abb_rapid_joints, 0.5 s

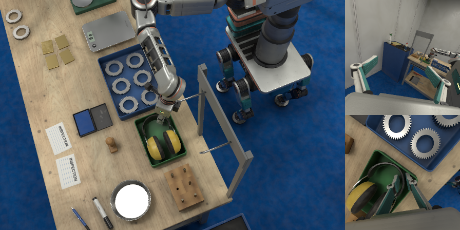R joints 70 105 -74 106 -130 106 101, 316 -726 933, -6 -19 -98, -73 68 -9, 22. L joints 24 57 39 134 -86 88 -26, 378 298 1311, 52 -84 -13, -85 -53 2, 144. Torso joints 277. Camera 882 -837 2249, -39 11 -91, 38 93 -5
T_ROB_R: MoveAbsJ [70.2,105.5,-74.0,105.5,-130.5,105.9,101.2], vmax, fine, tool0;
T_ROB_R: g_MoveTo 21.7;
T_ROB_L: MoveAbsJ [24.2,57.1,39.3,133.8,-86.1,87.6,-25.7], vmax, fine, tool0;
T_ROB_L: g_MoveTo 144.0;
Set_torso [276.6];

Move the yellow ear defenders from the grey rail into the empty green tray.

T_ROB_R: MoveAbsJ [69.6,105.8,-70.2,105.7,-131.6,110.2,98.6], vmax, fine, tool0;
T_ROB_L: MoveAbsJ [24.2,57.1,39.3,133.7,-86.1,87.7,-25.7], vmax, fine, tool0;
